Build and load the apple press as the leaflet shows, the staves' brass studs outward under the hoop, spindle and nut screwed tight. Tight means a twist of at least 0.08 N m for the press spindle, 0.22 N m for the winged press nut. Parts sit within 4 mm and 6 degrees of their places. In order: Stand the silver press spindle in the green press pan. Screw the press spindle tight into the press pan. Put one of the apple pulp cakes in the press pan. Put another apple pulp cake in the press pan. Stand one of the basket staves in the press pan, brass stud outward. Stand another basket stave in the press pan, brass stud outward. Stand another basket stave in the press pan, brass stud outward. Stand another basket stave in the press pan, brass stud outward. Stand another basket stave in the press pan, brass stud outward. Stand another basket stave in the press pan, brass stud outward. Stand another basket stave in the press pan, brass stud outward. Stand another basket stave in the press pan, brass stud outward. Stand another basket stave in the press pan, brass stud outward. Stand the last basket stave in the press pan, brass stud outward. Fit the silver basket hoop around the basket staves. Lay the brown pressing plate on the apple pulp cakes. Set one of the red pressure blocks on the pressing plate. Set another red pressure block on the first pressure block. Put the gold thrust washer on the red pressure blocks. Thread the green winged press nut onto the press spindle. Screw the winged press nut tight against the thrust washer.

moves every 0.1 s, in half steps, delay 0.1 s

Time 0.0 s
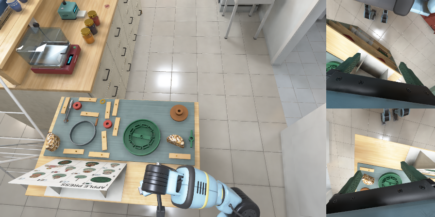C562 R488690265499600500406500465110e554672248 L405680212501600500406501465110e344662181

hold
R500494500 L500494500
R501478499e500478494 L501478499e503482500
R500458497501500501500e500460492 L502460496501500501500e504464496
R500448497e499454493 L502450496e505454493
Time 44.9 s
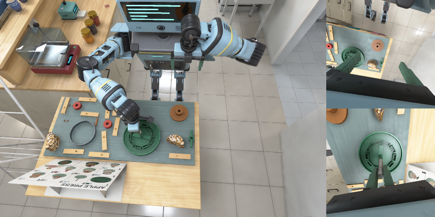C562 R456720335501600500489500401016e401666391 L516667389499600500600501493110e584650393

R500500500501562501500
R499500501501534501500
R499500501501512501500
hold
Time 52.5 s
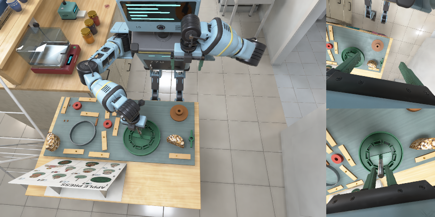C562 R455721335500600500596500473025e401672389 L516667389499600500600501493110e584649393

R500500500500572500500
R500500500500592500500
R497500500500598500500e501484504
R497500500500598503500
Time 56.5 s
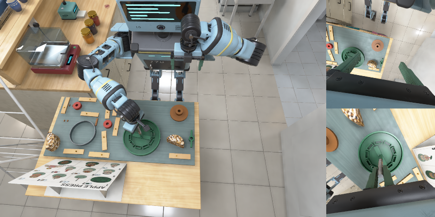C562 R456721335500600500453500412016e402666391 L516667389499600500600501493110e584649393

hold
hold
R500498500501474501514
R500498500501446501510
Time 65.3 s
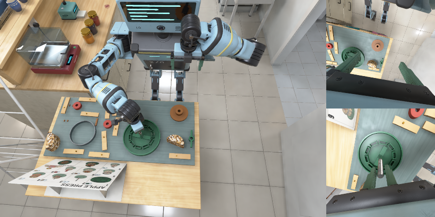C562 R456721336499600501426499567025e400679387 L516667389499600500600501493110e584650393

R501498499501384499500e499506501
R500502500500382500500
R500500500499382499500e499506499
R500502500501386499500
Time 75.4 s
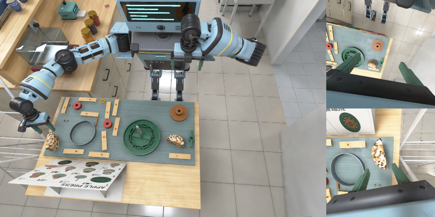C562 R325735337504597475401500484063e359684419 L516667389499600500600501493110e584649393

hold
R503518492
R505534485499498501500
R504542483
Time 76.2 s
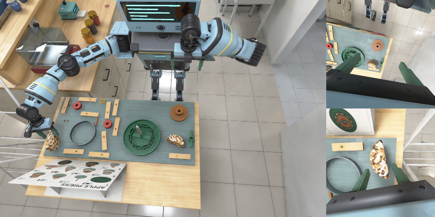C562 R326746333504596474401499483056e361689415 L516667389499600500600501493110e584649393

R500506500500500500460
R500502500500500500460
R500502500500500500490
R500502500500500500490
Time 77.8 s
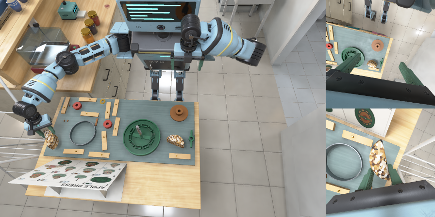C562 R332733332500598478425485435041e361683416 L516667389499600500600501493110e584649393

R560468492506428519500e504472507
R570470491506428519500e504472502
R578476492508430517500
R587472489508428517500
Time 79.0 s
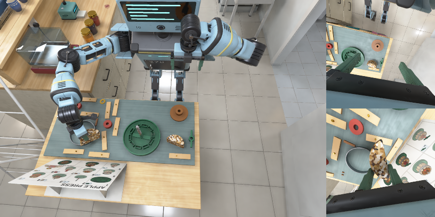C562 R396721325488599490575502434041e376669405 L516667389499600500600501493110e584649393

R618498488515428511500e565490456
R617500490515428508500e569494454
R612504491516428509500e572502457
R608506492515428508500e576504456
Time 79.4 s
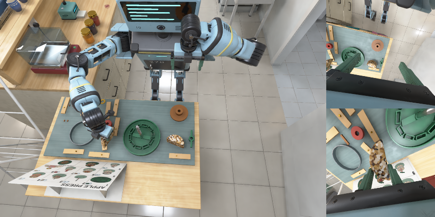C562 R418722323485599494596513477041e391668395 L516667389499600500600501493110e584649393

R604510493515428508500e579506459
R598512493517428507500e580508466
R592514495518428508500
R584516498519428507500
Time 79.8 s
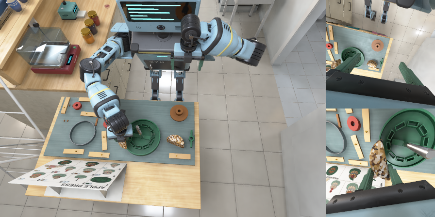C562 R440725322482598498593518532041e408670387 L516667389499600500600501493110e584649393

R577518499519428507500
R565522501520430504500
R556526503520430504500
R542528505521430503500e547516493
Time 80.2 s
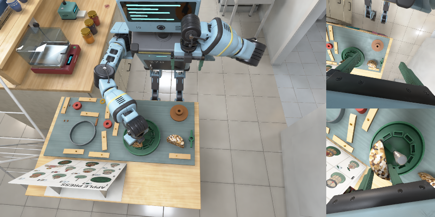C562 R455730322478598502562512578041e422676383 L516667389499600500600501493110e584649393

R531528507521434503500
R517520507517446501500
R508518506513460502500
R504510504507478502500
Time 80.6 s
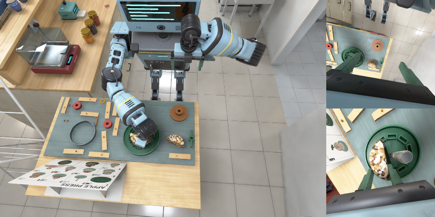C562 R459735323475597505525502597041e427679382 L516667389499600500600501493110e584649393

R501502501503492500500
R500498500
R500498500501500501500
hold
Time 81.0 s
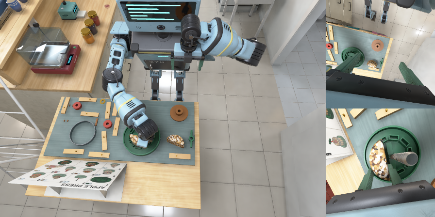C562 R460735323475597506521500598041e428680382 L516667389499600500600501493110e584649393

hold
R499500501
R498500504
R498502510
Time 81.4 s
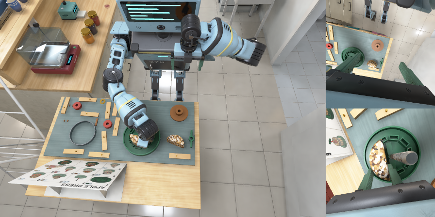C562 R460736324474596506521500598041e428680382 L516667389499600500600501493110e584649393

R499502511497502500500
R498502510
R498502507
R500506506
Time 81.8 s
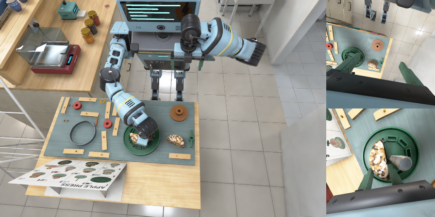C562 R459737326475597505522501598041e424679383 L516667389499600500600501493110e584649393

R501508504
R500508503
R500510500
R499510499
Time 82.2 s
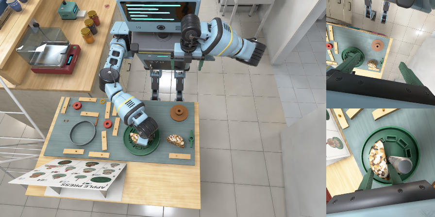C562 R459739326475597505522501598041e424680382 L516667389499600500600501493110e584649393

R500508497
R500508497
R500510500
R500510500
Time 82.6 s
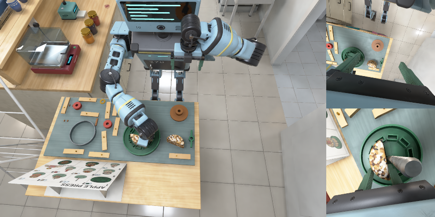C562 R459741326475597505522501598041e424681382 L516667389499600500600501493110e584649393

R500508500
R501508501
R500510503
R500512503
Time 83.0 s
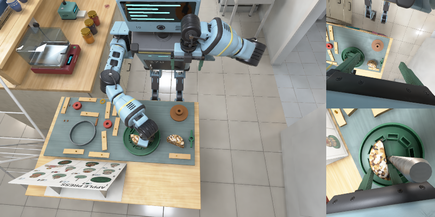C562 R459743326475597504522501598041e424682382 L516667389499600500600501493110e584649393

R500498500
hold
hold
hold
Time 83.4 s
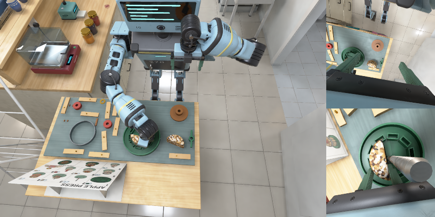C562 R459743325475597505522501598041e424682382 L516667389499600500600501493110e584650393

hold
hold
R500500500500500500514
R500500503500500500509
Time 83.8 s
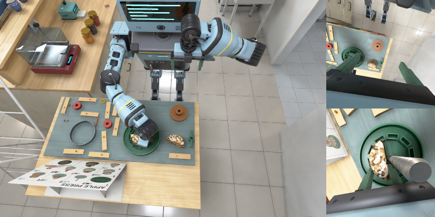C562 R459742325475597505522501598048e424682382 L516667389499600500600501493110e584649393

hold
R500500500
R501496499
R504482499
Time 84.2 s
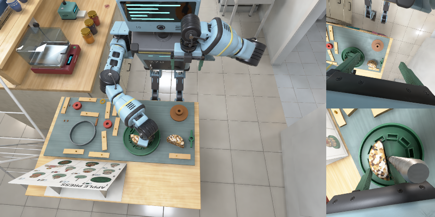C562 R459742326475597505522501598050e424682382 L516667389499600500600501493110e584649393

R510466499
R514460498499502496500
R526458499496504490500
R552460504491506478500
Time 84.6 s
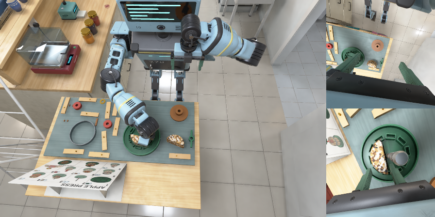C562 R464733326480598503524502597050e425679383 L516667389499600500600501493110e584649393

R582466510490508468500e496482504
R603478516491508465500e507486502
R614490519491508465512
R607506520492508467500
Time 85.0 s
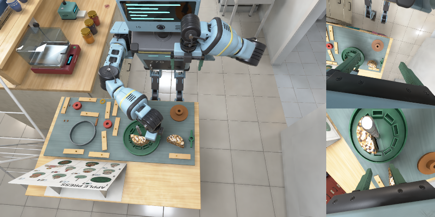C562 R484729329502600497530502596056e426677383 L516667389499600500600501493110e584649393

R588516515493508468500
R560524511494508473500
R532524506494506478500
R513516502496502487500
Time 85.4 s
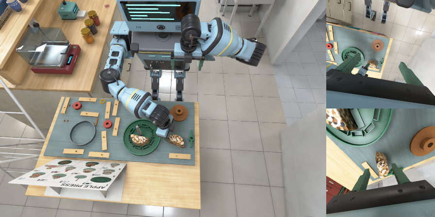C562 R498733331521597491535501594062e424682382 L516667389499600500600501493110e584649393

R506508500499500493500
hold
hold
hold
R503520500500504500500
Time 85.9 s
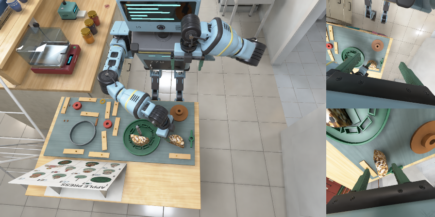C562 R498734331524597491535500594062e423683382 L516667389499600500600501493110e584649393

R507542499500506500500e510510496
R510550499500506500500e510518496
R509544498e510518496
R507538499499502501500e510520496
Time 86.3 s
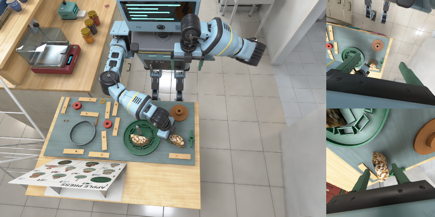C562 R500744331524597490539500592062e425686381 L516667389499600500600501493110e584649393

R504530499499502501460e504516499
R503518500500500500460
R501506499500500500460
R500500497500500500460
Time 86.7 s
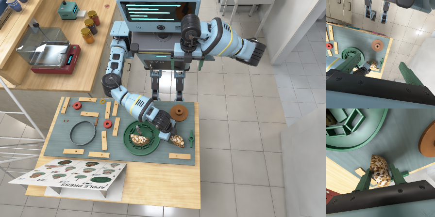C562 R501748331523597490539500592041e426689381 L516667389499600500600501493110e584649393

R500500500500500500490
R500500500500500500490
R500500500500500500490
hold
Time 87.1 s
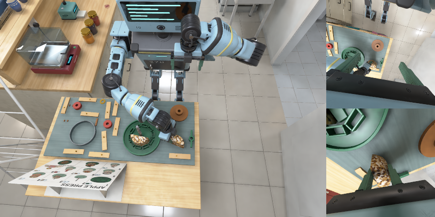C562 R501748331524597490539500592040e426689381 L516667389499600500600501493110e584649393

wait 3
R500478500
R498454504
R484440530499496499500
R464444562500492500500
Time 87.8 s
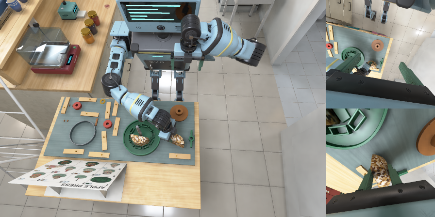C562 R500740333523597490538500592041e422685382 L516667388499600500600501493110e584650393

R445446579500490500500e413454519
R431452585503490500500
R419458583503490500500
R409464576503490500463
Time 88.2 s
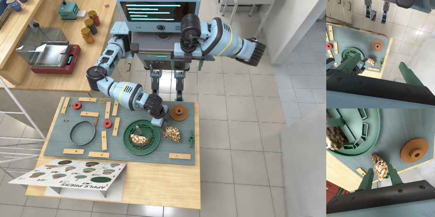C562 R486729351524597491532501595030e402676387 L516667389499600500600501493110e584650393

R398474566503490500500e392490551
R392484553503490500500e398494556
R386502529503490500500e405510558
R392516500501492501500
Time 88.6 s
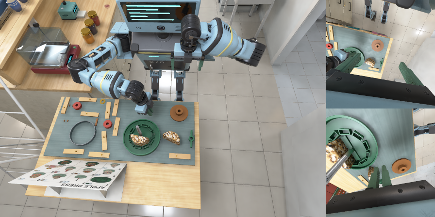C562 R466725361525597493526501597000e379676399 L516666389499600500600501493110e584650393

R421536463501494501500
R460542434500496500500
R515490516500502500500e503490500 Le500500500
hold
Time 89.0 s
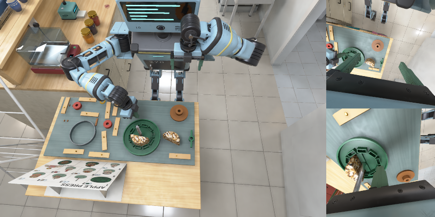C562 R452732354525597494522500597000e375680402 L516667389499600500600501493110e584650393

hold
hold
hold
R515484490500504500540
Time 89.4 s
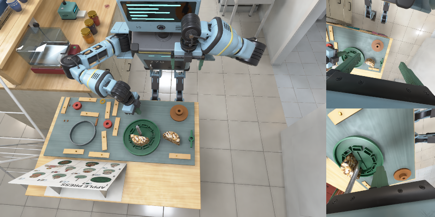C562 R455728360525597493523501597000e374678403 L516667389499600500600501493110e584650393

R537466481500510500540
R566472465501514501540
R589490450501514501540
R603508441500514500533e601494445
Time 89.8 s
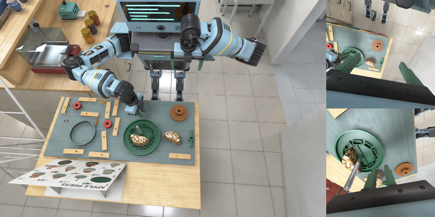C562 R465723355524597492531500595037e387675394 L516666389499600500600501493110e584650393

R604520439499514499500e606498451
R595534445500514500500e603508459
R583544452499514499500
R556546469499512499500
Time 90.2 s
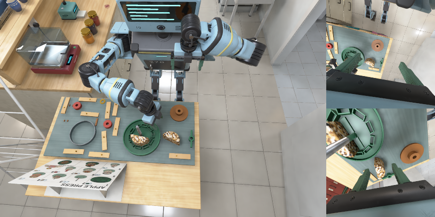C562 R489729341523597490542499591063e409677385 L516667389499600500600501493110e584650393

R528536483499508499500
R509524492499506501500
R503510497
R501504499499500499500
